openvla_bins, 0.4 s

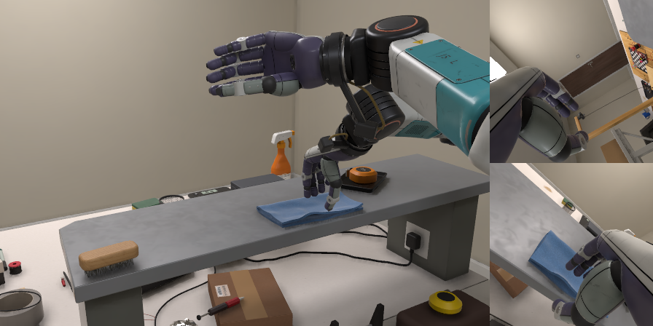R 141 64 946, -2 93 37, -47 -34 82, 44, tips 15 18 122, 21 77 123, 4 77 123, -13 77 119, -28 79 107. L -29 -98 647, -95 24 -22, 28 28 -92, 30, tips 15 -25 122, 21 -70 123, 4 -70 123, -12 -71 120, -28 -72 108. Camera 409, -1 -96 -30

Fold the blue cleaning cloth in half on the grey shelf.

117 129 133 123 80 103 121 128 128 128 128 128 128 128 128 128 128 128 128 128 128 128 128 128 128 128 128 128 83 128 128 128 128 128 128 128 128 128 128 128 128 128 128 128
